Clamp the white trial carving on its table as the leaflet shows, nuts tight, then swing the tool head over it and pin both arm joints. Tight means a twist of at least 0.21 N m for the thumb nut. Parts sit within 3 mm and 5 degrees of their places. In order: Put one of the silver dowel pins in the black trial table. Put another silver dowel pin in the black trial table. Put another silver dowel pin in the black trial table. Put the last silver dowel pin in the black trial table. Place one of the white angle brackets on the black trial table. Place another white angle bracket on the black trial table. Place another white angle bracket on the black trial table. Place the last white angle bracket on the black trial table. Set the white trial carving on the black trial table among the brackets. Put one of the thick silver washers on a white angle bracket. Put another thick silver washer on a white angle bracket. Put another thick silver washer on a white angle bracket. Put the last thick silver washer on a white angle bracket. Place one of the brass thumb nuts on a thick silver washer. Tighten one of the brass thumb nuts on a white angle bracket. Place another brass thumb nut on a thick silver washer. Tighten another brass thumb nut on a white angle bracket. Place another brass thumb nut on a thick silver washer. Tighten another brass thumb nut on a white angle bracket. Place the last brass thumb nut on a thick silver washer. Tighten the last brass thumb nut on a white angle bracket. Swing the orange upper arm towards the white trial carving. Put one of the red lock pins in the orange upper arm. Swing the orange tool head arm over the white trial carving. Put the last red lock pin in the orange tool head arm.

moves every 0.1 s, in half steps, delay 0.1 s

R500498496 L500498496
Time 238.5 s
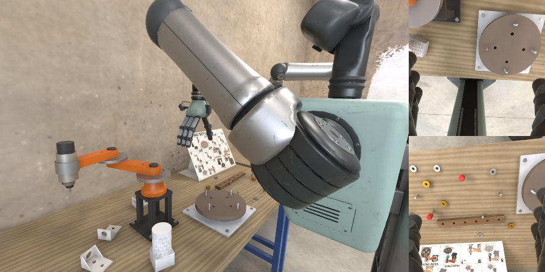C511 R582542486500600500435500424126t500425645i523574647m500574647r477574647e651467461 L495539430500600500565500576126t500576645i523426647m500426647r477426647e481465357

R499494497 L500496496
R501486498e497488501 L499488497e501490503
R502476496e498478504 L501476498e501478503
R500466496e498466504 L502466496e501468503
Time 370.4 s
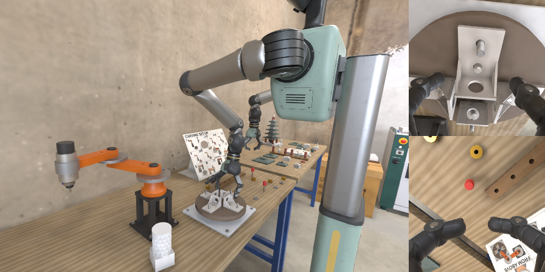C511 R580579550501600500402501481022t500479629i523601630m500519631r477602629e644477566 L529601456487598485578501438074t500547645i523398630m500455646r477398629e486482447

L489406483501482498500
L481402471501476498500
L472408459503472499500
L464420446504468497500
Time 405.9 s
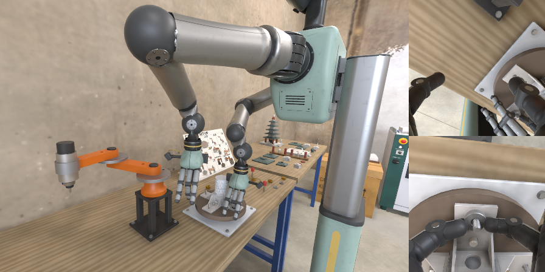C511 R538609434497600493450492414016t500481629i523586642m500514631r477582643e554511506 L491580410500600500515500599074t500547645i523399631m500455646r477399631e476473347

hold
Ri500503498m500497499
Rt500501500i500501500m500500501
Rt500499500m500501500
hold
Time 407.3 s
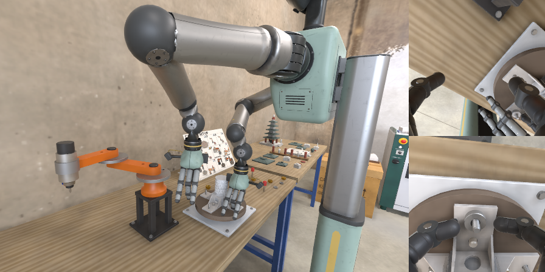C511 R538610434497600493450492414035t500473629i523595635m500525631r477601631e554511506 L491580410500600500515500599074t500547645i523399631m500455646r477399631e476473347

Ri500504497
R503490499i500504497r500503497
R503476499r500502498
R507460504499494502500i500504496r500502498
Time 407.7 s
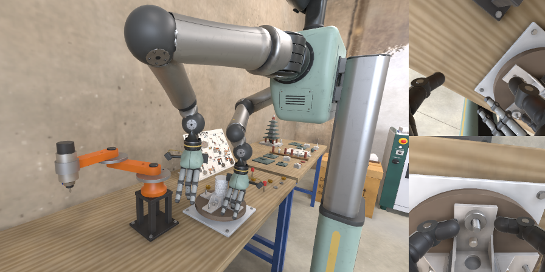C511 R538607433497600493450492414035t500473629i523599633m500525631r477601631e553510506 L491580410500600500515500599074t500547645i523399631m500455646r477399631e476473347

R515446515500486500500r500503497
R532448534500476500500i500504496
R554462555500470500500i500504496
R569480570500466500500i500504496
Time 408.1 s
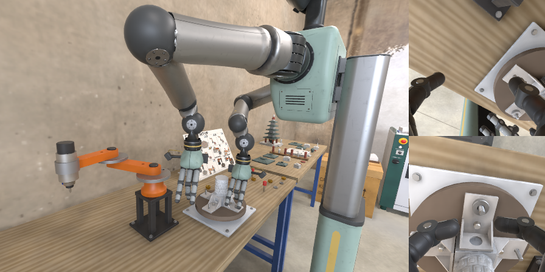C511 R545597440497600492465491407035t500473629i523598633m500526631r477600631e554504516 L491580410500600501515500599074t500547645i523399631m500455646r477399631e476473347

R574494577500466500500e531480572
R573504579500468500500
R570508580501468498500
R570508580501468498500i500504496
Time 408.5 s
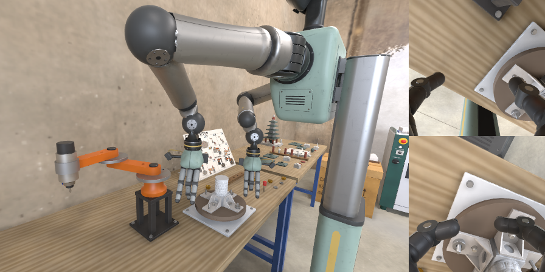C511 R560598458499600491489491401035t500473629i523598633m500526631r477600631e563500532 L491580410500600500515500599074t500547645i523399631m500455646r477399631e476473347

R572508581500470500500
R575508580500470500500e570482573
R574510577500468500500i500507494e578482570
R573510575500468500500e603500570
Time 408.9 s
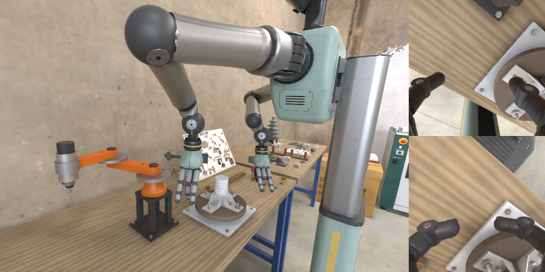C511 R575599475501600492513491401035t500473629i523598633m500526631r477600631e579497548 L491580410500600500515500599074t500547645i523399631m500455646r477399631e476473347

R572506576500468500500i500504496e632510571
R574506577500468500500e658512565
R574508582500468500500e664496551
R575512580500468500500i500503497e662486534
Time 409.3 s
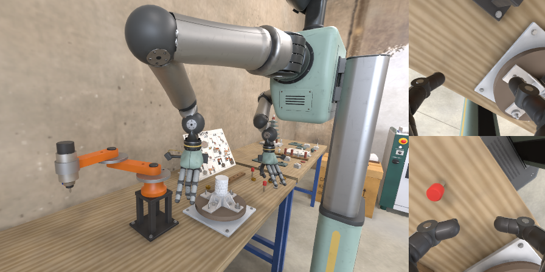C511 R591601492503600492536491407035t500473629i523599632m500526631r477600631e611499562 L491579410500600500515500599074t500547645i523399631m500455646r477399631e476473347

R576514578502468501500i500504496e659480519
R569522570502468501500i500504496e632480505
R555536562500468500500i500504496e608488495
R540548547500472500500i500504496e570502489
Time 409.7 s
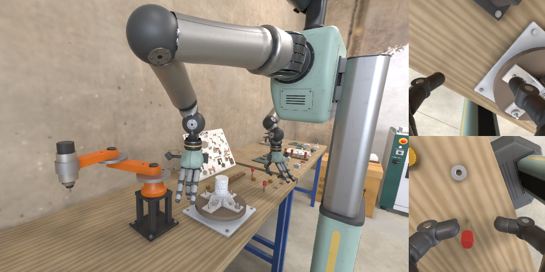C511 R604605505505600493554491416035t500473629i523599632m500526631r477600631e641495563 L492579410500600500515500599074t500547645i523399631m500455646r477399631e476473347

R520552525500480500500i500504496
R508546507500490500500
R503536499
R501522498
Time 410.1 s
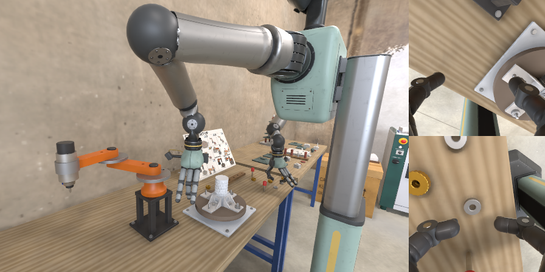C511 R608616510506600493564491424035t500473629i523599633m500526631r477601631e643498562 L491580410500600500515500599074t500547645i523399631m500455646r477399631e476473347

Ri500504496
hold
hold
hold
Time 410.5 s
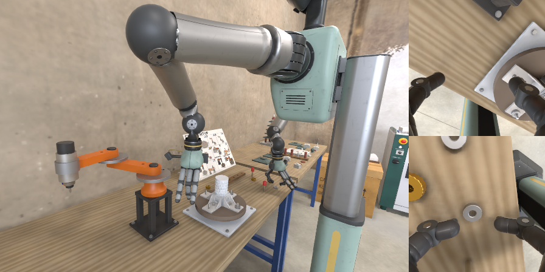C511 R608618510506600493564491424035t500473629i523598633m500526631r477601631e643499562 L491579410500600500515500599074t500547645i523399631m500455646r477399631e476473347

R500502500i500504496
R500506500
R500510500501498503500
R502512501
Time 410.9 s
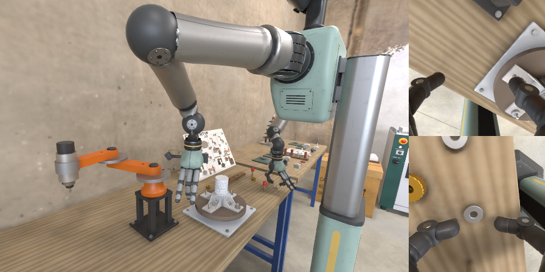C511 R608620511505600494564492424035t500473629i523598633m500526631r477601631e643500561 L491580410500600500515500599074t500547645i523399631m500455646r477399631e476473347

R503510499i500504496
R501510498
R500512500
R500510500
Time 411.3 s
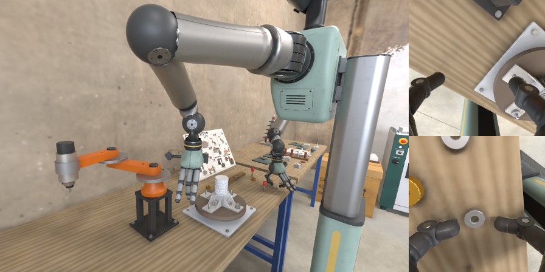C511 R608622511505600494565492424035t500473629i523598633m500526631r477601631e642501561 L491579410500600500515500599074t500547645i523399631m500455646r477399631e476473347

R501510498i500504496
R501510498
R501510498
hold
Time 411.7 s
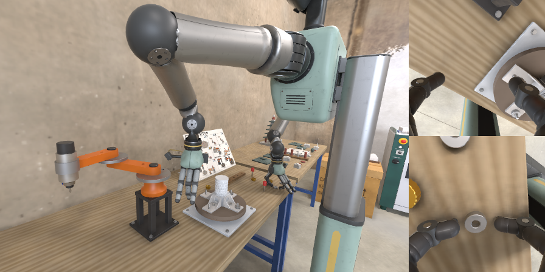C511 R608624511505600494564492424035t500473628i523597634m500526631r477601631e641502561 L491579410500600500515500599074t500547645i523399631m500455646r477399631e476473347

R503498499i500504496
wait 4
Ri500504497
Rt500501501i500505495m500498500r500502498
Rt500505500m500495500
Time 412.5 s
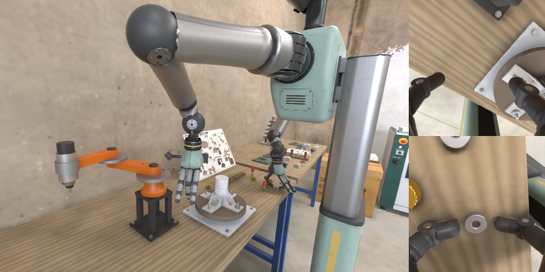C511 R608624511505600494565492424034t500473629i523599633m500525631r477600631e642502561 L491580410500600500515500599074t500547645i523399631m500455646r477399631e476473347

Rt500508500m500492500
Rt500511500m500489500
Rt500510500m500495500
Rm500495500
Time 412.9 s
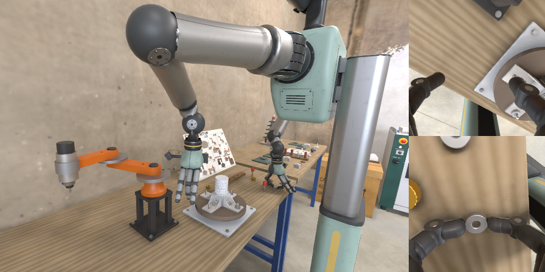C511 R608624511505600494565492424018t500481629i523598633m500517631r477600632e642502561 L491580410500600500515500599074t500547645i523399631m500455646r477399631e476473347

Rt500497499m500496498
Rt500500496i500502498m500488493r500500499
Rt500504494i500499501m500481488r500497503
Rt500508494i500496503r500494505
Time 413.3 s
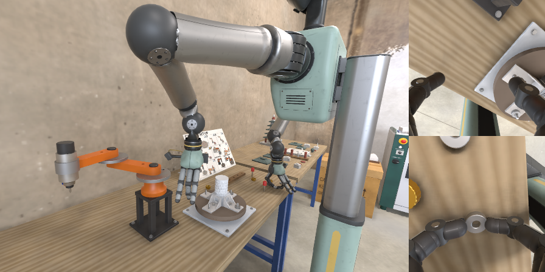C511 R608624511505600494565492424017t500479628i523597634m500514629r477598634e642502561 L491580410500600500515500599074t500547645i523399631m500455646r477399631e476473347

Rt500512494i500495504m500483492r500494504
Ri500495504r500494504
Ri500495504r500495503
Rr500493504
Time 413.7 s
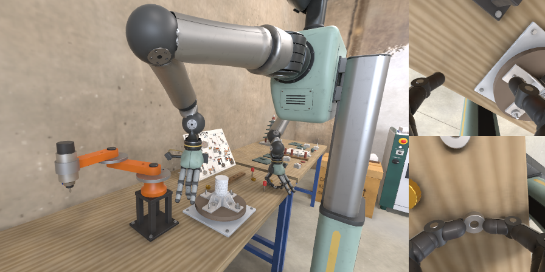C511 R608624511505600494565492424016t500480629i523591639m500514630r477590639e642502561 L491580410500600500515500599074t500547645i523399631m500455646r477399631e476473347

hold
Rm500483491r500493504
R500488500r500493504
R498472499500498500500
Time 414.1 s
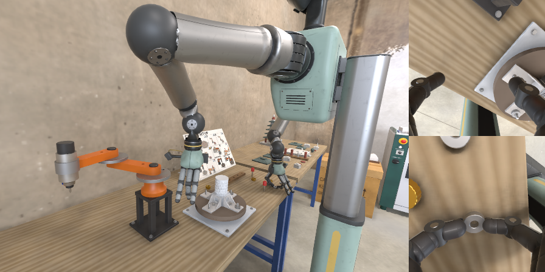C511 R608623511505600494565492424016t500480629i523588641m500514630r477583643e642502561 L491580410500600500515500599074t500547645i523399631m500455646r477399631e476473347

R491450495500492500500
R478434490500484500500
R456430480500474500500
R435438469501470498500t500511494m500484491r500499500
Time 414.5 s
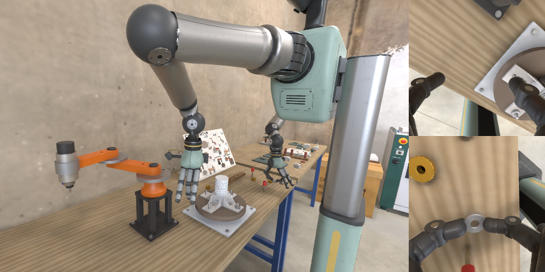C511 R601608508505600494575492434016t500480629i523588641m500514631r477580645e639498563 L492579410500600500515500599074t500547645i523399631m500455646r477399631e476473347

R419450460501468498500e371506502
R412462456501466498500t500510494e360506493
R411472453500466500500m500485491r500499500e363506479
R409476450500468500500
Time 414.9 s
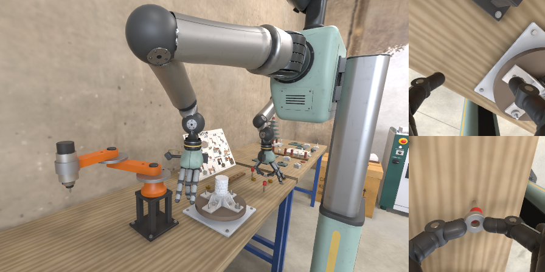C511 R584601500507600496587492452016t500480629i523588641m500514631r477579645e611499562 L491580410500600500515500599074t500547645i523399631m500455646r477399631e476473347

R410478452500468500500
R408480451500468500500e378486456
R408484451500468500500e376470447
R410484452500468500500e392472443
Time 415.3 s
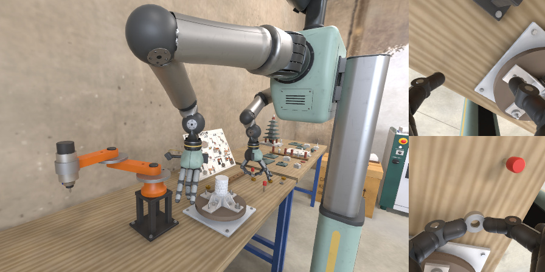C511 R561597488508600498597492478016t500480629i523588641m500514631r477578645e584496552 L491580410500600500515500599074t500547645i523399631m500455646r477399631e476473347

R411484453500468500500e405470441
R413486454500468500500e410462436
R413488454500468500500e420468433
R413486454499468502500
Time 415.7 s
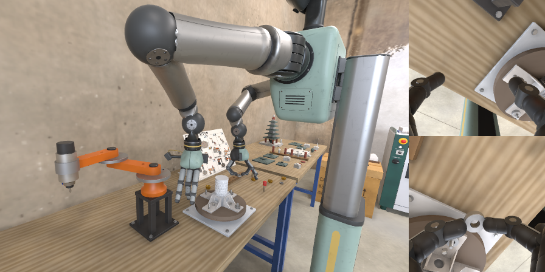C511 R541594478509600500600491502016t500480629i523588641m500514631r477578645e564489538 L491580410500600500515500599074t500547645i523399631m500455646r477399631e476473347

R411486453499468502500
R411488453499468502500
R411488451499466502500
R411490451502466501500
